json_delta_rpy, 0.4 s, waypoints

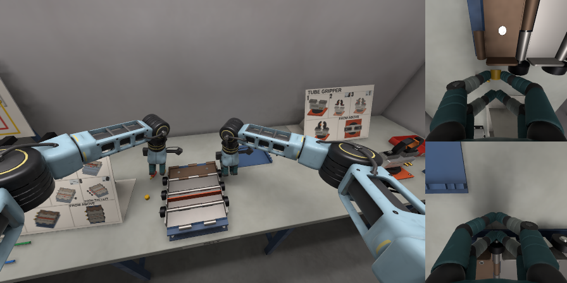R 527 -145 61, 0 0 -100, -100 0 0, 0, tips 19 -5 130, 19 6 131, -19 6 130, -19 -5 131. L 566 140 82, 0 19 -98, -100 0 0, 11, tips 18 13 130, 19 -15 131, -19 -6 128, -19 6 128. Base. Camera 139 -17 588, 74 -12 -66, -16 -99 0

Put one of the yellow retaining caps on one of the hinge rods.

{"right": {"position": {"x": -0.1, "y": 1.3, "z": 0.3}, "rotation": {"roll": 0.0, "pitch": 0.2, "yaw": 0.3}, "thumb": {"thumb_x": 0.0, "thumb_y": 7.2, "thumb_z": -3.2}, "index": {"index_x": 0.0, "index_y": -12.0, "index_z": -6.0}, "middle": {"middle_x": 0.0, "middle_y": -12.1, "middle_z": -6.1}, "ring": {"ring_x": 0.0, "ring_y": 13.1, "ring_z": -7.1}}, "left": {"position": {"x": -36.7, "y": 28.5, "z": -16.8}, "rotation": {"roll": -10.5, "pitch": -0.1, "yaw": 0.1}, "grip": 0.00, "thumb": {"thumb_x": 0.1, "thumb_y": -7.6, "thumb_z": -2.9}, "index": {"index_x": 0.0, "index_y": 12.5, "index_z": -4.9}, "middle": {"middle_x": 0.0, "middle_y": 5.7, "middle_z": -2.8}, "ring": {"ring_x": 0.0, "ring_y": -5.7, "ring_z": -2.8}}, "base": {"forward": 0.0, "left": -0.1, "turn_left": 0.0}}
